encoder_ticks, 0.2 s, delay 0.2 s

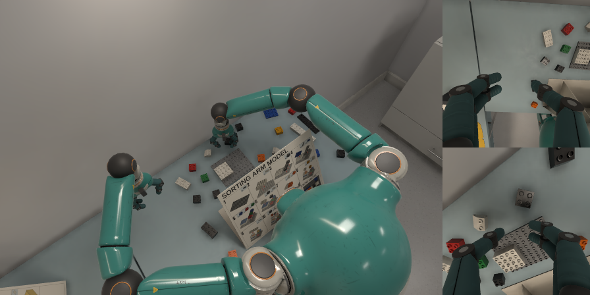R joints 110 27 -99 61 -71 71 -8, 572 -16 866, 0 1 -100, -49 -87 0, 40, tips 0 -28 145, 12 28 146, -12 28 146. L joints 101 89 -68 99 -74 99 -55, 464 365 1064, 0 0 -100, -1 -100 0, 49, tips 0 34 145, 12 -32 146, -12 -32 146. Torso joints 451. Base. Camera 4 304 1932, 46 -24 -86, -59 -80 -9
3301,2356,917,2744,1236,2857,1961,40,0,-28,145,12,28,146,-12,28,146,3194,3060,1278,3174,1201,3172,1418,49,0,34,145,12,-32,146,-12,-32,146,451,0,0,2048

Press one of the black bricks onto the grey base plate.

3285,2364,911,2669,1249,2869,2017,46,0,-32,146,12,31,147,-12,30,147,3194,3060,1278,3173,1200,3172,1418,50,0,34,145,12,-33,146,-12,-33,146,451,0,0,2048
